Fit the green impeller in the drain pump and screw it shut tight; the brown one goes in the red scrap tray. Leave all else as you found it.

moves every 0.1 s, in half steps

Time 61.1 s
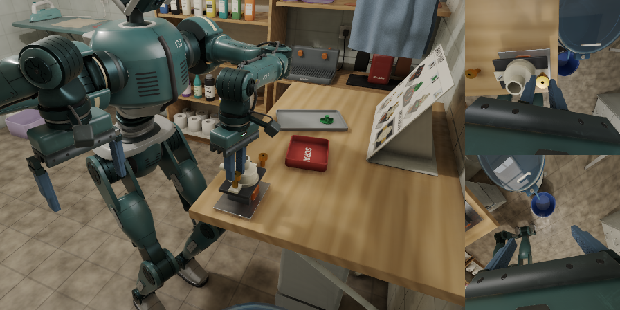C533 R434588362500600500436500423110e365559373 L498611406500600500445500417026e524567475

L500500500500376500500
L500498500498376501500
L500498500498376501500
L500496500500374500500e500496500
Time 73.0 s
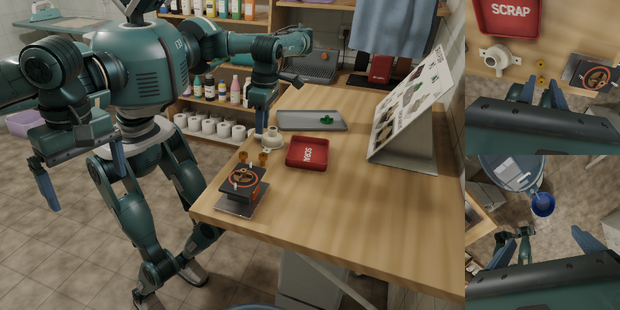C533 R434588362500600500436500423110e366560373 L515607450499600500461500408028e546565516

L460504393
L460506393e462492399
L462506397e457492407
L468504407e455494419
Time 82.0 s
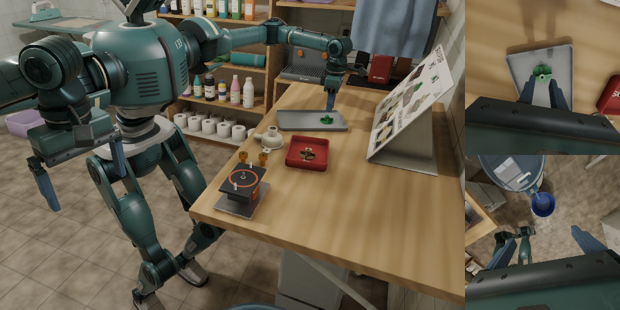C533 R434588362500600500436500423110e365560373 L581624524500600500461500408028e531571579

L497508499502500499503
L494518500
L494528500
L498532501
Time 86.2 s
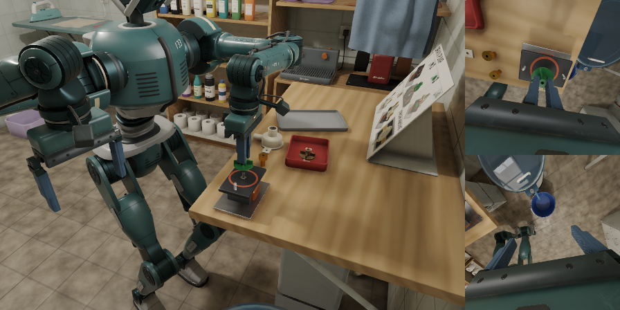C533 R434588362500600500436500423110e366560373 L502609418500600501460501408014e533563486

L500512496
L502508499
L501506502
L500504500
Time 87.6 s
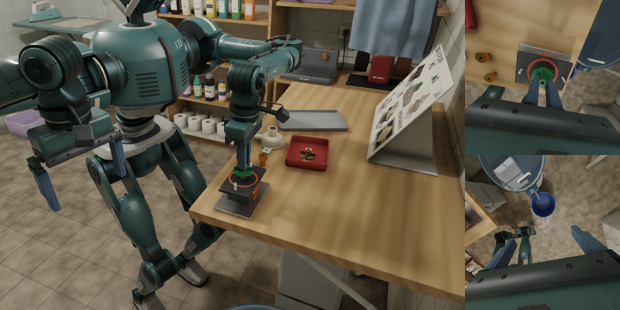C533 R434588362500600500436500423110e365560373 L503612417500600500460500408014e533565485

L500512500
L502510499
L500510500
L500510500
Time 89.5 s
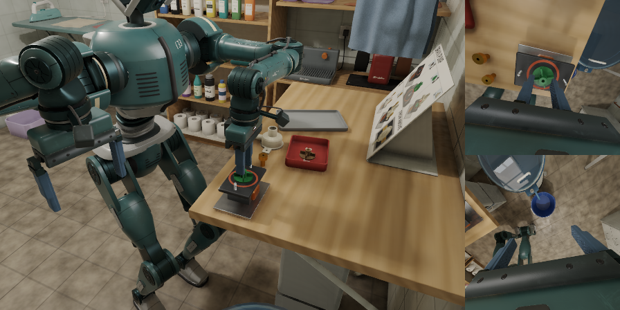C533 R434588362500600500436500423110e366560373 L503614418500600499460500408037e534566486

L527468569
L537484593e545490583
L538502603
L540514607
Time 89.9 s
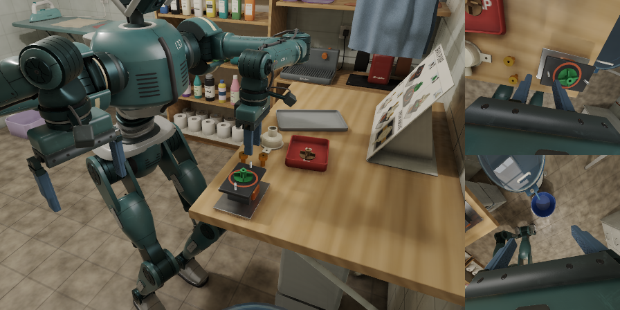C533 R434588362500600500436500423110e366560373 L510610435500600499460499408042e542565502

L540516607
L541518609503500501500
L540518607
L540518607
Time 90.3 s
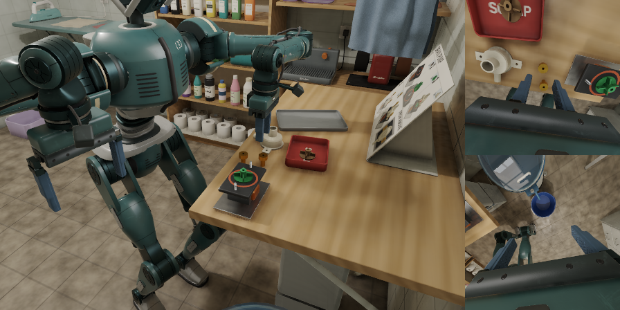C533 R434588362500600500436500423110e366560373 L518613457500600499460499408042e548568525

L540516607
L540516601e489506619
L535514589e481500610
L526510567
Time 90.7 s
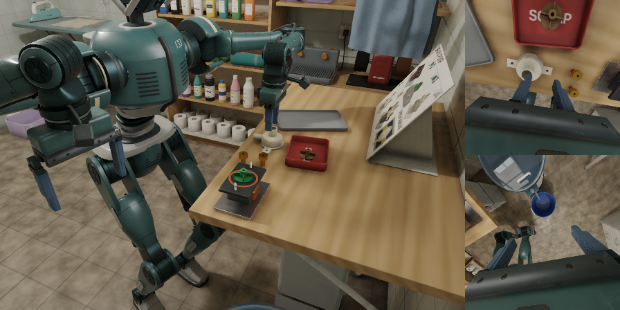C533 R434588362500600500436500423110e365559373 L526616478500600499460500408042e546569550

L517508545
L508506520
L503506507
L500506500
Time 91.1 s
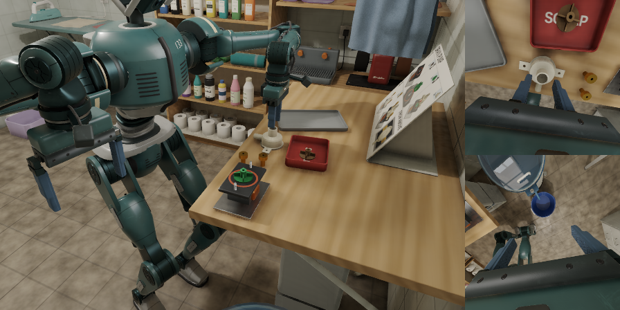C533 R434588362500600500436500423110e366560373 L528618484500600500460500408042e544570557

hold
hold
hold
L498510501498500501503
L498522501
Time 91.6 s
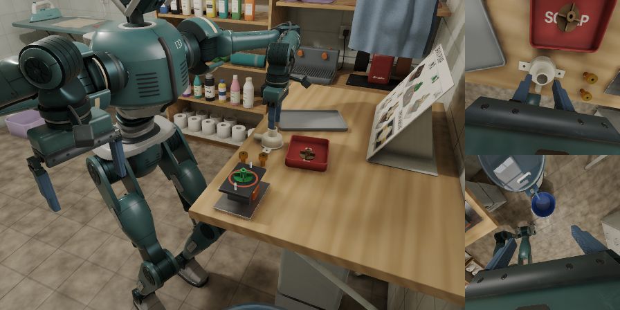C533 R434588362500600500436500423110e366560373 L528619484500600500460500408045e544570557

L498532501501500502495
L498534501
L498528501
L500516500
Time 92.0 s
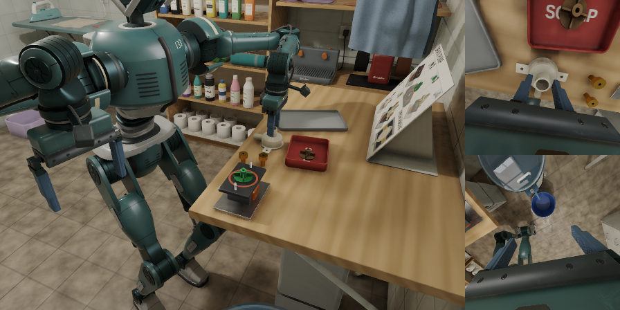C533 R434588362500600500436500423110e366560373 L528625484499600500460500408040e544573557

L500508500
L500506500
hold
hold
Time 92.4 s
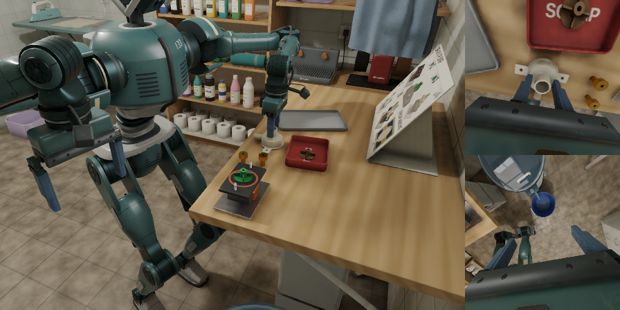C533 R434588362500600500436500423110e366560373 L528627484499600500460500408040e544573557

L500500500500500500479
hold
hold
hold
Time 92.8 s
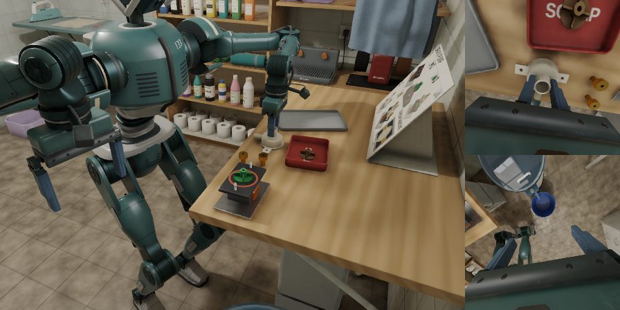C533 R434588362500600500436500423110e366560373 L528627484500600500460500408029e544573557

hold
hold
L500484500
L498464496
L496436486
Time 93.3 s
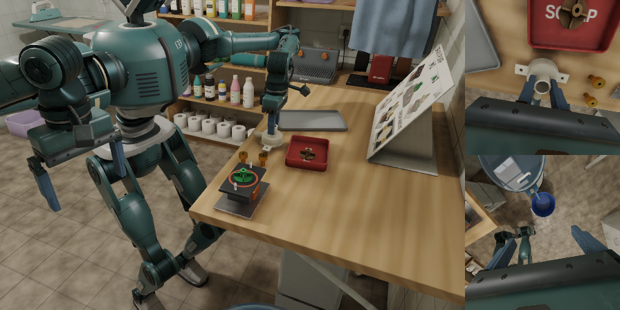C533 R434588362500600500436500423110e366560373 L528624484499600500460500408029e544572557

L490420472
L480424448500502500500
L471440425e518468404
L465460406e515468390
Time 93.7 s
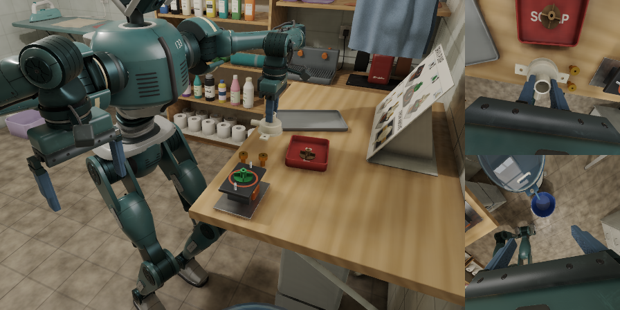C533 R434588362500600500436500423110e366560373 L524609474499600500459500409029e547567544

L463474401e506474383
L462480397499500498500e498486382
L462480397e489484385
L460482398e480482389
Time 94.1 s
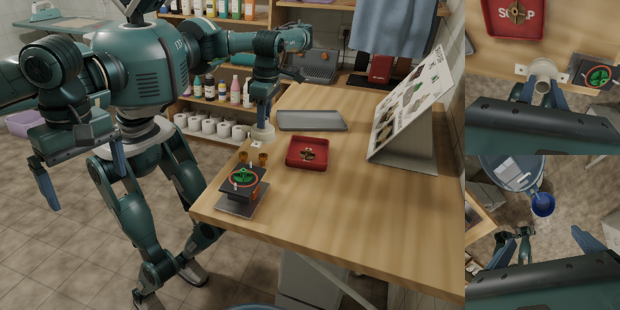C533 R434588362500600500436500423110e366560373 L516603453500600500459500409029e547562519

L462484397e472480395
L461482395
L462484397
L464488402
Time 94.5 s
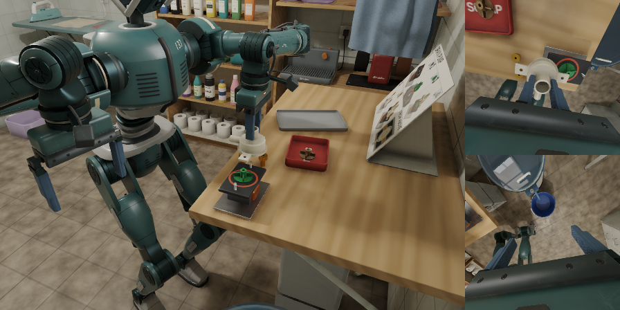C533 R434588362500600500436500423110e366560373 L508600431499600501459500409029e539558497

L470496413
L478508438
L489516463
L496516486
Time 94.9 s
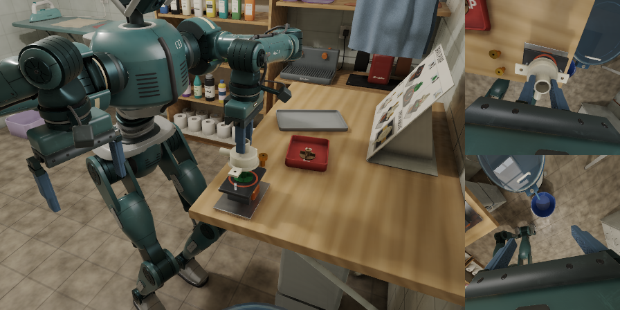C533 R434588362500600500436500423110e366560373 L502601418500600500459500409029e532559485

L501512497
L500508500
L500506500
L500504500
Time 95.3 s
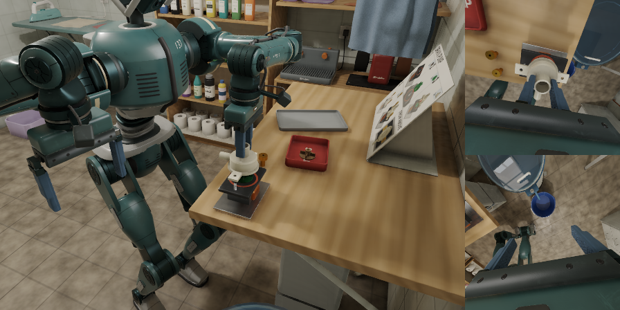C533 R434588362500600500436500423110e366560373 L502603417500600500459500409029e532560485

hold
hold
L500500500
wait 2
L500502500
L501504497
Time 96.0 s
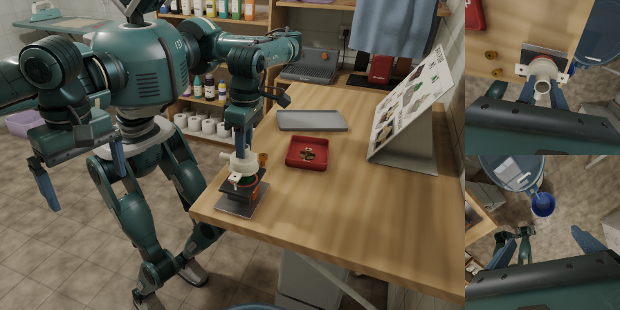C533 R434588362500600500436500423110e366560373 L502603417499600500459500409029e532560485

L501508497499498498500
L499510498
L498512501500498500500
L500512500
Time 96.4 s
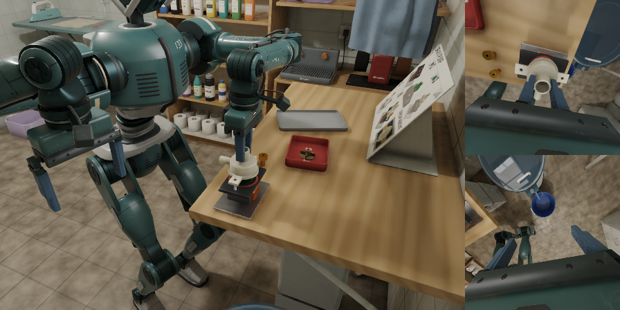C533 R434588362500600500436500423110e366560373 L502606417500600500461500408029e532561485

L500512500
L500512500
L501512502
L501512502
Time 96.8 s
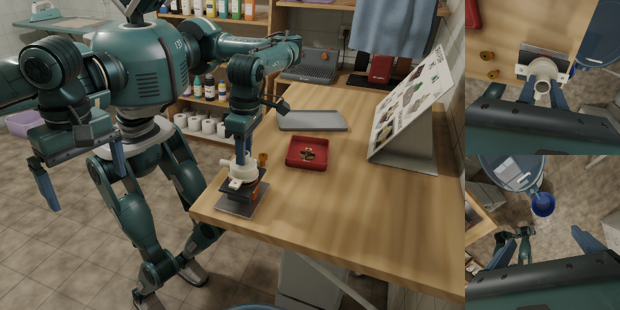C533 R434588362500600500436500423110e366560373 L503608417500600500461500408029e532562485

L500512500
L500512500
L500512500
L500510500
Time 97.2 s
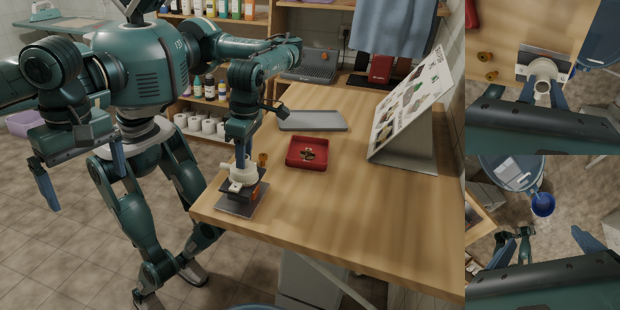C533 R434588362500600500436500423110e366560373 L503611417500600500461500408029e533564485

L500508500
hold
hold
L500500500
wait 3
L500500500500500500515
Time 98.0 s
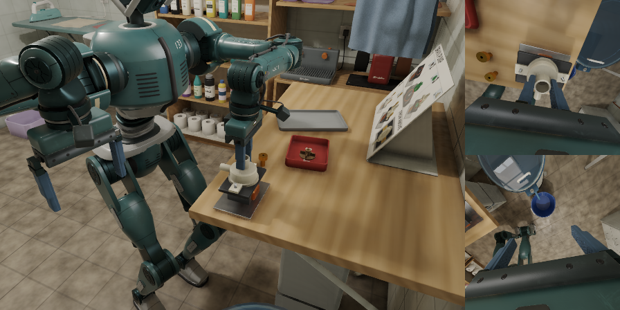C533 R434588362500600500436500423110e366560373 L503611417500600500461500408029e533564485

L500500500500500500513
hold
hold
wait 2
L500486500500498500500
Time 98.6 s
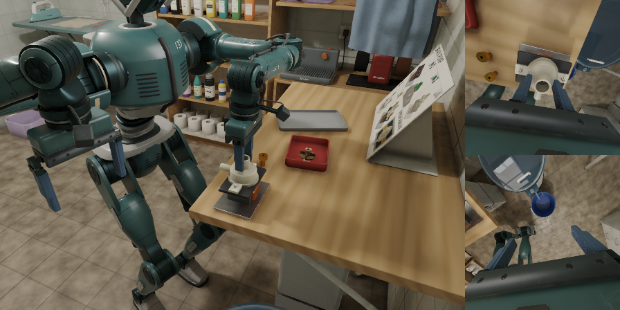C533 R434588362500600500436500423110e366560373 L503611417500600500461500408042e533564485

L500470500500494500496
L501448502500488500500
L504438509500480500500
L515452537500476500500
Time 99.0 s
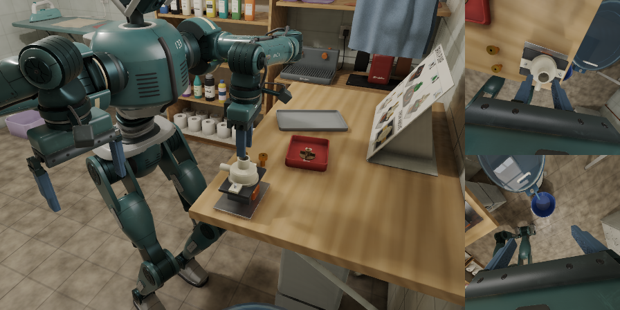C533 R434588362500600500436500423110e366560373 L503600419500600500471500404038e532560486

L530480568500476500500
L537520584500476500500
L537550584502476499500e545524581
L536568581503476501500e539530583
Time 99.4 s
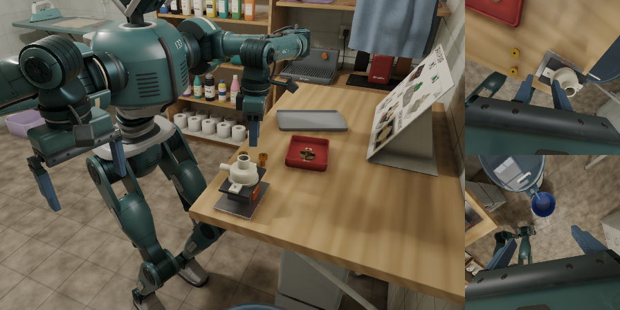C533 R434588362500600500436500423110e366560373 L510606435501600500487500401038e541561500

L536568581501476502500
L532564578501476502500
L528554568500476500500
L521540550502484499500
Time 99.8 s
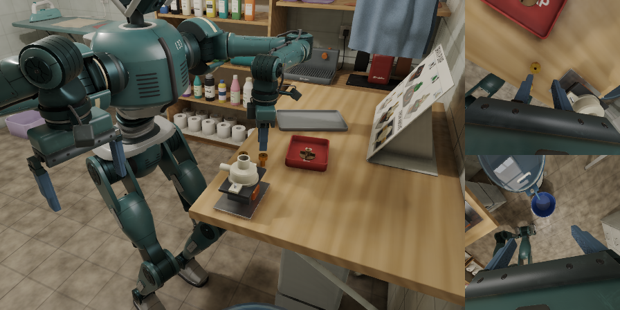C533 R434588362500600500436500423110e366560373 L517618450500600499505499400038e547568517

L514528533500492500500
L507516517
L502510506
L502506499
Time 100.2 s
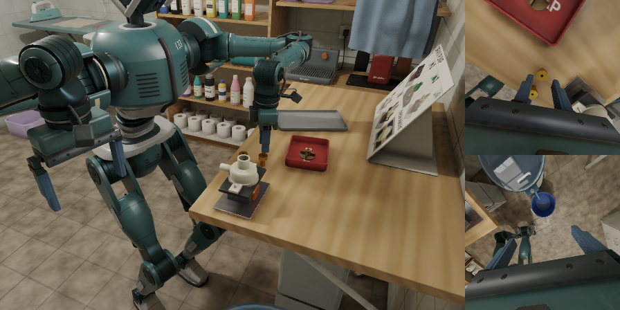C533 R434588362500600500436500423110e366560373 L518621453500600499506499400038e548570522

hold
L500502500
hold
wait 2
L498508501503500501503
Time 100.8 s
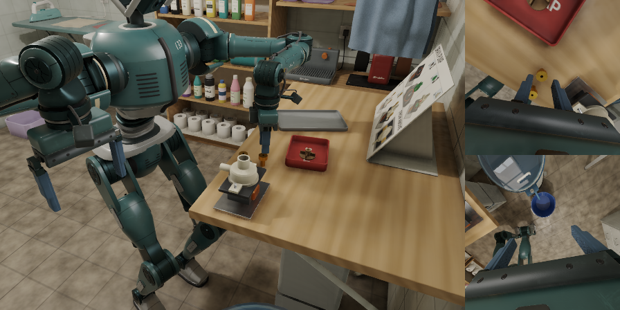C533 R434588362500600500436500423110e366560373 L518622453500600500506499400039e548571522

L498516501
L498526501500500500495
L498530501
L499526503
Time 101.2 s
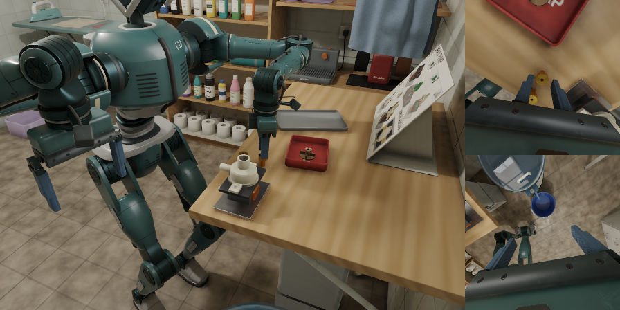C533 R434588362500600500436500423110e366560373 L518627453500600500506500400036e547573522

L500518500
hold
hold
hold
L500500500500500500479
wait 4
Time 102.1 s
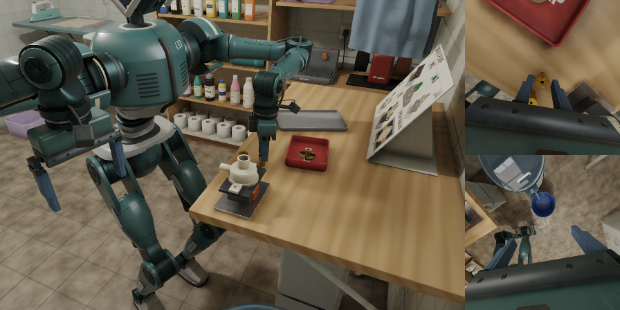C533 R434588362500600500436500423110e366560373 L518629453500600500506500400036e547574522

hold
hold
hold
hold
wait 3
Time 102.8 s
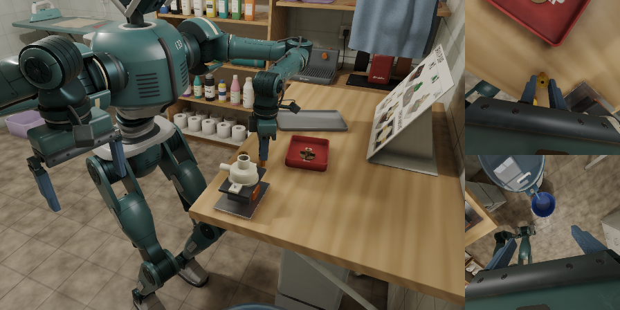C533 R434588362500600500436500423110e366560373 L518629453500600500506500400025e547574522

L500482500500492500500
L498464496500482500500
L495440483500472500500
L485426465502466499500e494456459
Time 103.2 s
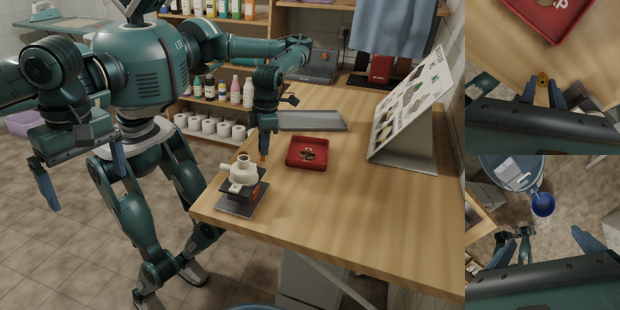C533 R434588362500600500436500423110e366560373 L518622452500600500518500402025e547571521

L475426441502462499500
L468438422500462500500
L465452415500462500500
L465462421500466500500
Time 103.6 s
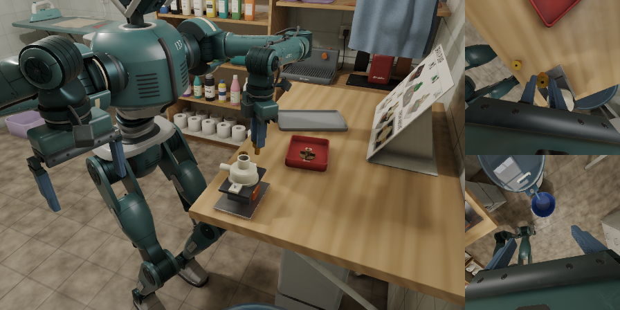C533 R434588362500600500436500423110e366560373 L511609438500600501544501410025e543563504

L474474442499476498500
L484484461497486499500
L494496481
L498504494
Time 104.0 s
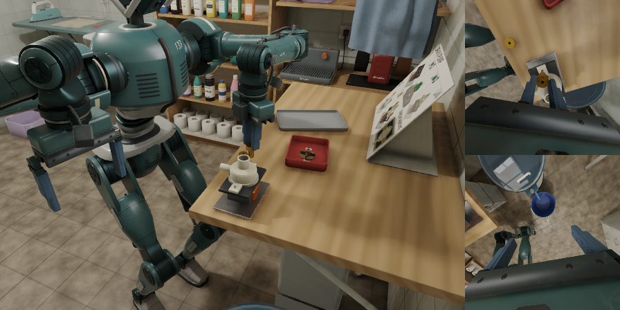C533 R434588362500600500436500423110e366560373 L508605429500600500554500416025e539561496

L500508500
L500506500
L500504500
hold
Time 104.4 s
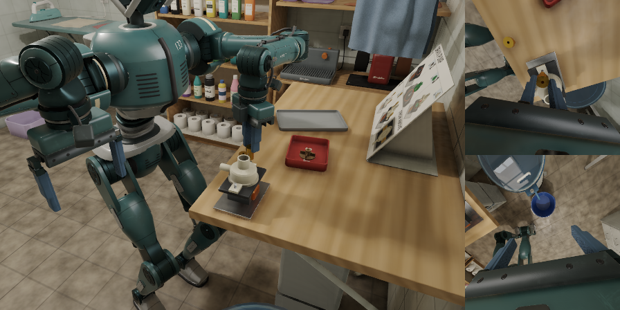C533 R434588362500600500436500423110e366560373 L507606429500600500554500416025e539562496

hold
hold
L500502500500496500500
L500504500501486502500
L500508500501478502500
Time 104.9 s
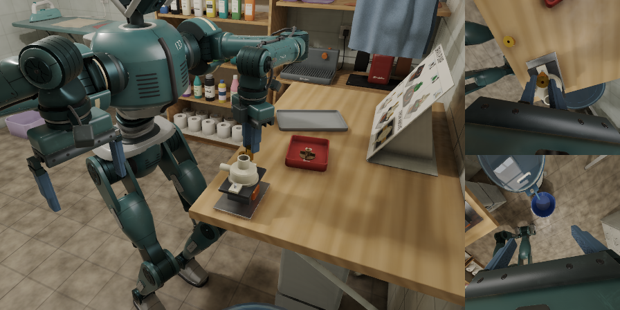C533 R434588362500600500436500423110e366560373 L507607429500600500558500418025e539562496

L500510500500476500500
L498512501500480500500
L498512501
L500512500
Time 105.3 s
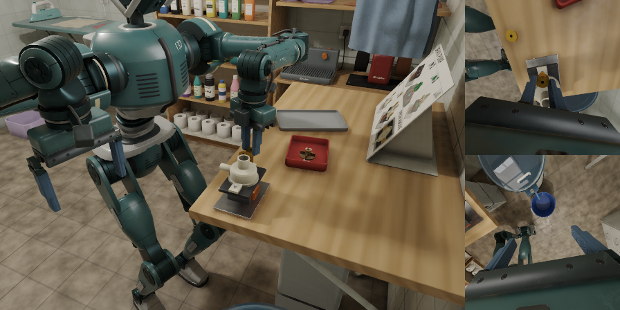C533 R434588362500600500436500423110e366560373 L507609429500600500568500427025e539563496

L500514500500500500500
L498510501
L498506501
hold
hold
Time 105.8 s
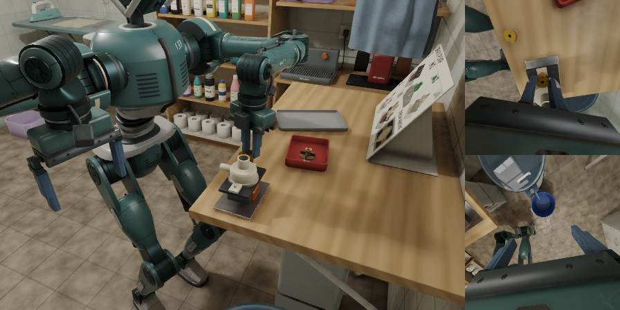C533 R434588362500600500436500423110e366560373 L508611429500600500568500427025e539564496

L498502501501550502500e500498500
L498502501500598500500
L498502501500622500500
L498502501501622502500
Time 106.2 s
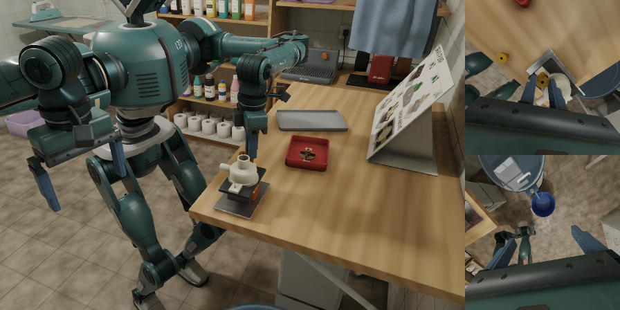C533 R434588362500600500436500423110e366560373 L508611429500600500509500400025e539564496

L499502503501624502500e500502500
L499502503500622500500
L499502503500622500500
L501502502500622500500
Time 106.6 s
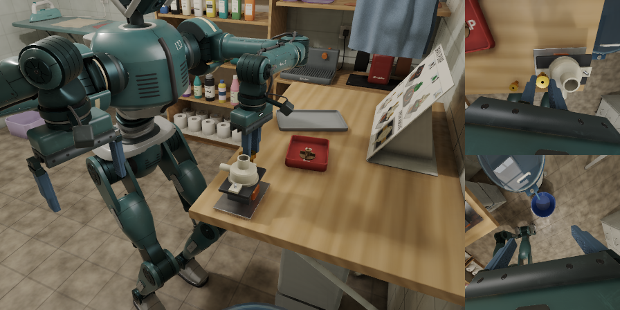C533 R434588362500600500436500423110e366560373 L508611429500600500430500429025e539565496

L501502502501624502500
L501502502501624502500e500500500
L501502502500622500500
L501502502500622500500
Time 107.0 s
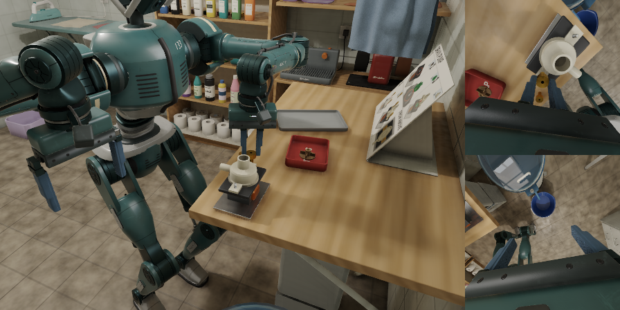C533 R434588362500600500436500423110e366560373 L508611429500600500400500508025e539566496

L501500502500622500500
L501500502500622500500
L501500502500624500500e500500500
L501500502500624500500
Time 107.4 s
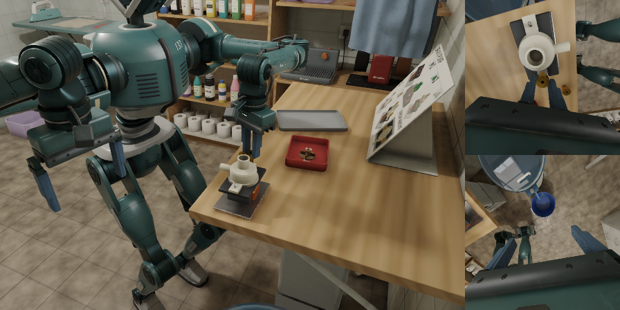C533 R434588362500600500436500423110e366560373 L508611429500600500443500582025e539567495

L500500500501624502500
L500500500501622502500
L500500500498622501500e500500500
L500500500500622500500
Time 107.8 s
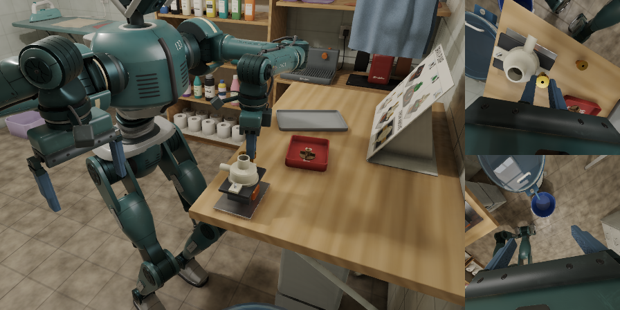C533 R434588362500600500436500423110e366560373 L508611429500600500526500596025e539568495

L500500500500622500500
L500500500498622501500
L500500500498624501500e499498498
L500500500498624501500
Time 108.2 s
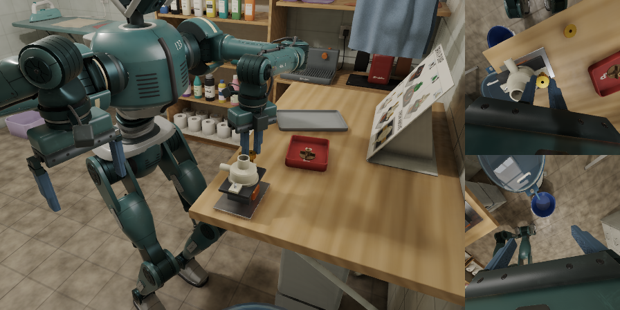C533 R434588362500600500436500423110e366560373 L508611429500600500591500542025e539569495

L500500500498622501500
L500500500498614501500
L500500500500574500500
L500500500501530502500
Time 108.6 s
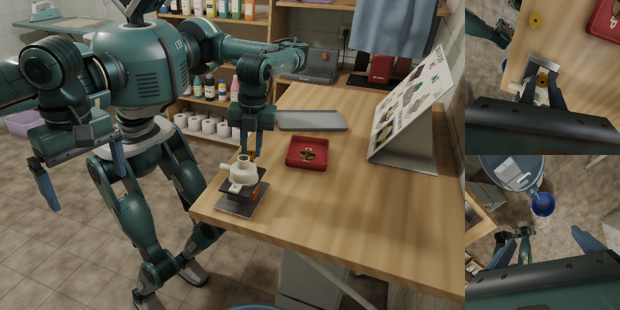C533 R434588362500600500436500423110e366560373 L508611429500600500598500478025e539569495

hold
hold
L500502500500450500514
L501502502500400500509e501494502
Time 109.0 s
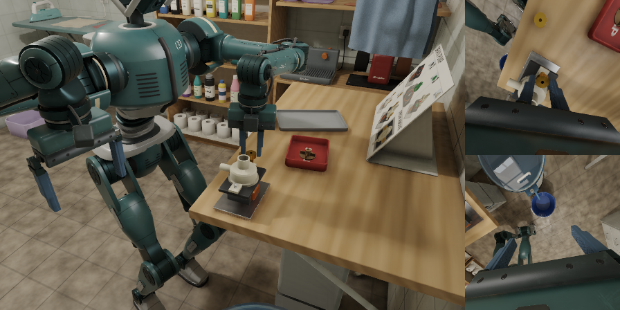C533 R434588362500600500436500423110e366560373 L508611429500600500600500500033e539569495

L501500502500376500500
L500498500500376500500
L498500501501374502500
L500502500501374502500e501494502
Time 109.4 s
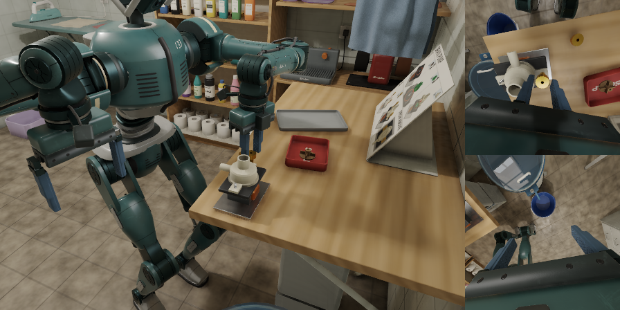C533 R434588362500600500436500423110e366560373 L508611429499600500563500578034e539569495

L500500500502374499500
L500500500502374499500
L500500500500374500500
L500500500500374500500e501496502
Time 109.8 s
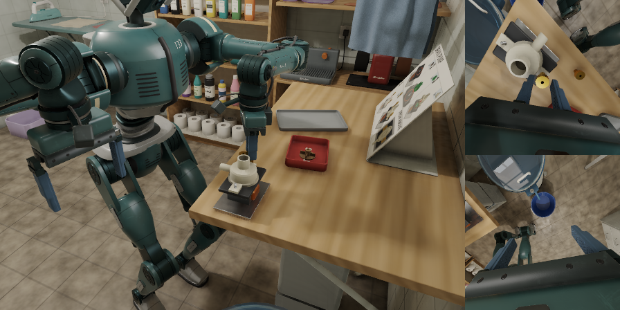C533 R434588362500600500436500423110e366560373 L508611429500600500478500598034e539568495

L500500500500376500500
L500500500500374500500
L500500500500374500500e501496502
L500500500503374501500
